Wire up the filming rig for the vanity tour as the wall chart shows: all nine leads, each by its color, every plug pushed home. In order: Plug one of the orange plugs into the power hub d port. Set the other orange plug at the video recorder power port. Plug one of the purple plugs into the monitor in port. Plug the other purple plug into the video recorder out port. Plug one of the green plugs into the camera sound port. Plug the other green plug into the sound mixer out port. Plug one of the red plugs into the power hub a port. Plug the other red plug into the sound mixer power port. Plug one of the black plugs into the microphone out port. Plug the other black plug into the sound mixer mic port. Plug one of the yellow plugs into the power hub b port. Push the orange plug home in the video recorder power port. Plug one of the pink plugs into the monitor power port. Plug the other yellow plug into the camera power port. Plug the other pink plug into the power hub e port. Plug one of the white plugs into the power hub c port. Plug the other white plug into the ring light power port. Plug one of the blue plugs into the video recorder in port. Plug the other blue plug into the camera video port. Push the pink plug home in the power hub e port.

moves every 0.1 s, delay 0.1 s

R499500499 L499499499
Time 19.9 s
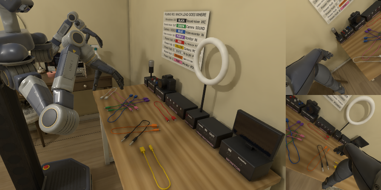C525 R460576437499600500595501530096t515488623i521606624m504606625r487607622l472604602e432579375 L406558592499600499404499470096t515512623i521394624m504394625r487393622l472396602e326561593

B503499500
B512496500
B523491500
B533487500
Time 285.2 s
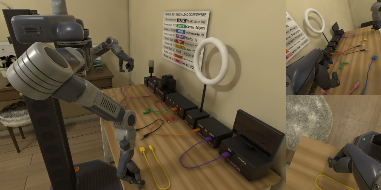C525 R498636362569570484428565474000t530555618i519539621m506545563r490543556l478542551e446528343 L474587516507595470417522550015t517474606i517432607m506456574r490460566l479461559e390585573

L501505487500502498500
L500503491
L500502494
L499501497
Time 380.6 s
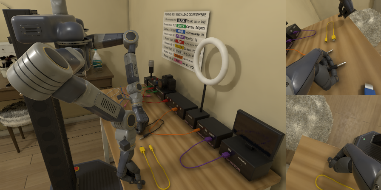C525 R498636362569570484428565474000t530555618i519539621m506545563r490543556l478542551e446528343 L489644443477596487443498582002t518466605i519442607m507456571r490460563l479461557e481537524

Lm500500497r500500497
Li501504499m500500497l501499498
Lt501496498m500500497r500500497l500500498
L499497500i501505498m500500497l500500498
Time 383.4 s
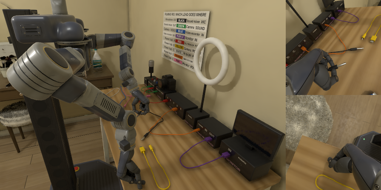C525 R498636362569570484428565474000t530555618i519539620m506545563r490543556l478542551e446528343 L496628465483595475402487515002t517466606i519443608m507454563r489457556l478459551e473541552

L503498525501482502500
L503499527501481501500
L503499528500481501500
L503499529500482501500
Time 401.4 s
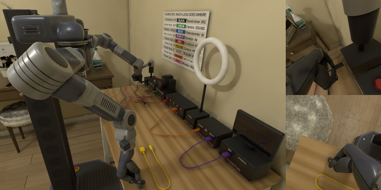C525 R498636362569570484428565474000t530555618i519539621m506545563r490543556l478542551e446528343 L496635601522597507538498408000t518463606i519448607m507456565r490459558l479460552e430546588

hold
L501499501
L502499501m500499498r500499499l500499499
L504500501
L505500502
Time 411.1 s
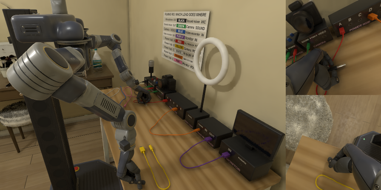C525 R498636362569570484428565474000t530555618i519539620m506545563r490543556l478542551e446528343 L503643521505597476411493455007t518469606i518438608m506457574r490460566l479461560e447548580

Li501505500
Li501505500
Li500500499
Lt500501499i500503498m500500499r500500499
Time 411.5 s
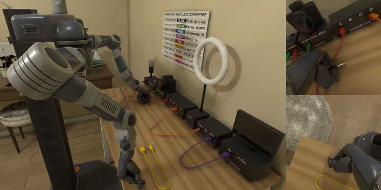C525 R498636362569570484428565474000t530555618i519539620m506545563r490543556l478542551e446528343 L503643522505597476411493455002t518465607i519440608m506457574r490460566l479461560e447548580

Lt500499498i500505498m500500497r500500497l500500497
hold
Lm500500497r500500497
Lt501497499m500500497r500500497l500500498
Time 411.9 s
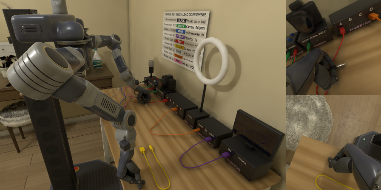C525 R498636362569570484428565474000t530555618i519539620m506545563r490543556l478542551e446528343 L503643522505597476411493455002t517466605i518442608m506457571r490460563l479461557e447548580

L497501500499500500500i501504498m500500497r500500497l500500498
Lm500500497r500500497l500500498
Lt500497499m500500497r500500497l500499498
Lm500500497r500499498l500499498
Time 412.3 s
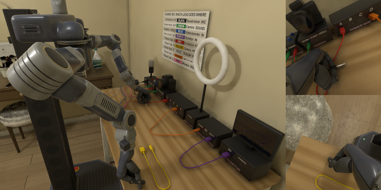C525 R498636362569570484428565474000t530555618i519539620m506545563r490543556l478542551e446528343 L503643522505597475411493455001t518466606i519442607m506456567r490460560l479460554e446548580

Li500504499r500499498
Lm500499498l500499499
Lt501495498i501506498r500499499
Lt501492496i502509495
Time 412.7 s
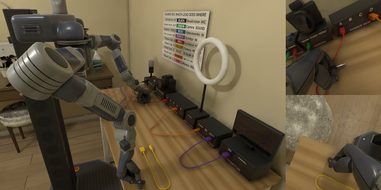C525 R498636362569570484428565474000t530555618i519539620m506545563r490543556l478542551e446528343 L503643522505597475411493455002t518465606i518442608m506456565r490459558l478459553e446548580

L498500500t501490495i502511494r499499499l500500499
L498498500t501490495m500500499
L498495500r500499498
L498491500i502510495l500499499
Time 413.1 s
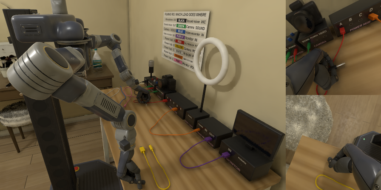C525 R498636362569570484428565474000t530555618i519539620m506545563r490543556l478542551e446528343 L502643522505597475411493455001t518465606i519443607m506455564r490458557l478459552e446547580

L499489499m500499499r500499499
L500487499
L500487499500499500500
L499489500500496501500
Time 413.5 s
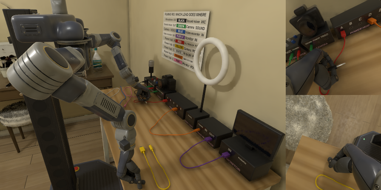C525 R498636362569570484428565474000t530555618i519539620m506545563r490543556l478542551e446528343 L502637521505597475412493454001t518465606i519443607m506455563r490457556l478458551e446543581

L498491501500494501500
L499491502499492501500
L499491502499491501500
L499492503500491501500
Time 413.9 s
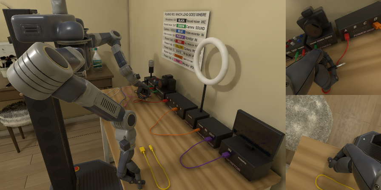C525 R498636362569570484428565474000t530555618i519539620m506545563r490543556l478542551e446528343 L502633522506597475418491444001t518465606i519443607m506455563r490457556l478458551e447541581

L498493503499490501500
L497495503499490500500
L497496504499489500500
L498496505499487501500
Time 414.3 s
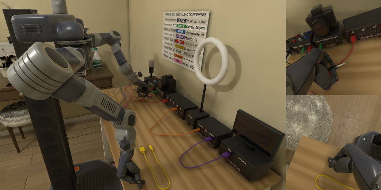C525 R498636362569570484428565474000t530555618i519539620m506545563r490543556l478542551e446528343 L502631524509596475428489432001t518465606i519443607m506455563r490457556l478458551e447542580

L498497506499485501500
L498497508500484500500
L497496510500484500500
L497496511499483501500
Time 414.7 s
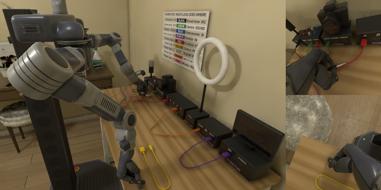C525 R498636362569570484428565474000t530555618i519539620m506545563r490543556l478542551e446528343 L502630527514596477446488417001t518465606i519443607m506455563r490457556l478458551e448545580

L497497513499482501500e497509501
L496498515499481501500
L496499517499481501500
L496498519499481500500
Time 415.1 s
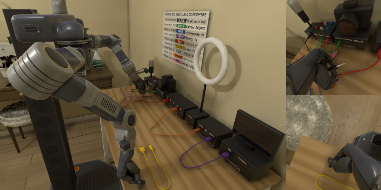C525 R498636362569570484428565474000t530555618i519539620m506545563r490543556l478542551e446528343 L501629534519596480472486405001t518465606i519443607m506455563r490457556l478458551e446548580

L495498520499481500500
L493500523498482500500
L492501526498483500500
L490502531498483500500
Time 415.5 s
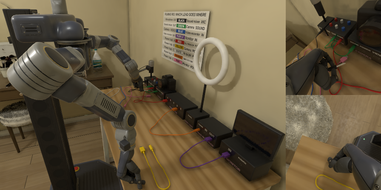C525 R498636362569570484428565474000t530555618i519539620m506545563r490543556l478542551e446528343 L499629544524596484500483401001t518465606i519443607m506455563r490457556l478458551e441549583

L490503534499483500500
L490503533499484500500e480504509
L490502531498486500500
L491502529498487500500
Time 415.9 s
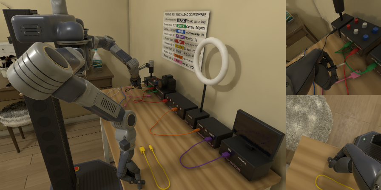C525 R498636362569570484428565474000t530555618i519539620m506545563r490543556l478542551e446528343 L495630559528595487523480405001t518465606i519443607m506455563r490457556l478458551e432550587

L494501526499489500500
Ri505476483 L497504524500492500500
L500506523500495500500
L501507522499496500500
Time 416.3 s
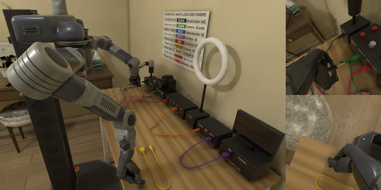C525 R498636362569570484428565474000t530555618i519540621m506545563r490543556l478542551e446528343 L494632570529595490536479409001t518465606i519443607m506455563r490457556l478458551e428550588

Ri506475482 L503507522499496499500
L504507520499496499500
L503506516499497500500
L502503509500498500500
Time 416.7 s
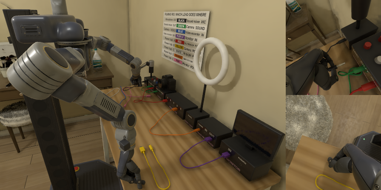C525 R498636362569570484428565474000t530555618i519540621m506545563r490543556l478542551e446528343 L496635579530595490541477411001t518465606i519443607m506455563r490457556l478458551e426551589

hold
hold
L504499502
L509500505
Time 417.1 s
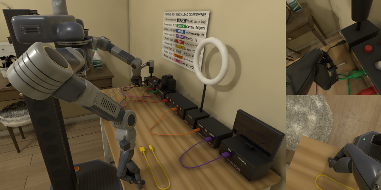C525 R498636362569570484428565474000t530555618i519539621m506545563r490543556l478542551e446528343 L497635580530595490541478412001t518465606i519443607m506455563r490457556l478458551e427551588

L511500505
L510500504
L508499503
L506499502
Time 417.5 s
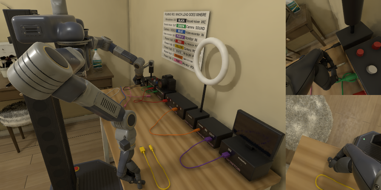C525 R498636362569570484428564474000t530555618i519539621m506545563r490543556l478542551e446528343 L502636582530595490541478412001t518465606i519443607m506455563r490457556l478458551e430552587

L504499502500500500500
hold
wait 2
L499499500
L500498500
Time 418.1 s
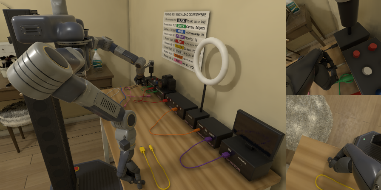C525 R498636362569570484428565474000t530555618i519539621m506545563r490543556l478542551e446528343 L503635583530595490541478412001t518465606i519443607m506455563r490457556l478458551e431552587

hold
hold
hold
L500500501
L501500501
